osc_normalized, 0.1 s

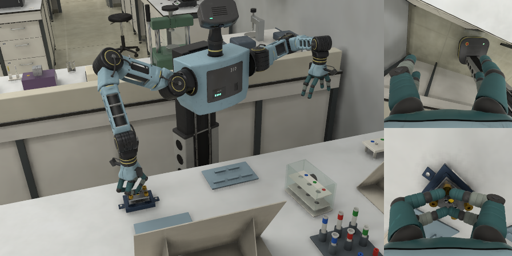R 218 -530 48, 3 1 -100, -38 92 0, 5, tips 19 -11 108, 19 10 109, -19 6 108, -19 -6 108. L 279 403 211, 0 0 -100, 0 -100 0, 112, tips 19 66 131, 19 -66 131, -19 -66 131, -19 66 131. Base. Camera 1361 -1053 988, -72 50 -48, 59 81 -4

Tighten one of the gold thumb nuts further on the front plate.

[0.001, -0.001, 0.019, -0.001, -0.002, 0.030, 0.77, 0.000, -0.013, 0.000, 0.000, 0.013, 0.000, 0.000, 0.010, -0.003, 0.000, -0.010, -0.003, 0.000, 0.000, 0.000, 0.000, 0.000, 0.000, -1.00, 0.000, 0.000, 0.000, 0.000, 0.000, 0.000, 0.000, 0.000, 0.000, 0.000, 0.000, 0.000, 0.000, 0.000, 0.000]
